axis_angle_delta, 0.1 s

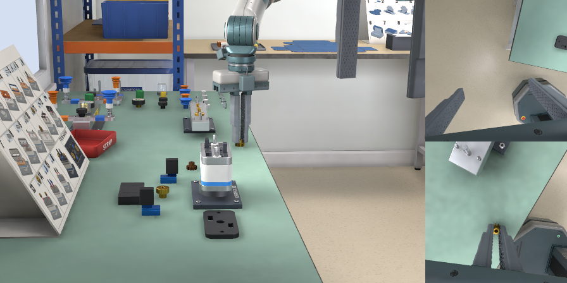R 417 -397 22, 0 0 -100, -100 2 0, 11. L 622 402 308, 0 0 -100, 0 -100 0, 128. Base. Camera 1125 1062 439, -39 -89 -26, -92 40 1

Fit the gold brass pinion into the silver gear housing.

right position: 0.1 0.1 0.9; rotation: 0.91 0.40 0.12 0.1; gripper: 0.7
left position: 0.0 0.0 0.0; rotation: -0.18 -0.98 -0.01 0.1
base: 0.0 0.0 0.0
